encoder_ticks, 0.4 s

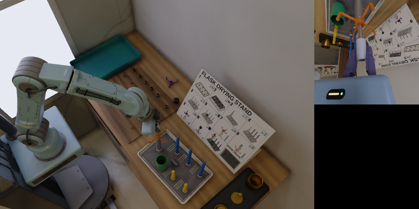R joints 35 21 -4 101 -7 40 -12, 493 -342 256, 32 -25 -92, 63 77 1, 20. Torso joints 512. Base. Camera 245 -743 1145, 29 45 -84, 80 -60 -5
2452,2284,2005,3197,1963,2505,1916,20,512,0,0,2048

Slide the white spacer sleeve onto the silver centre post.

2455,2313,2009,3239,1991,2421,1933,1,512,0,0,2048
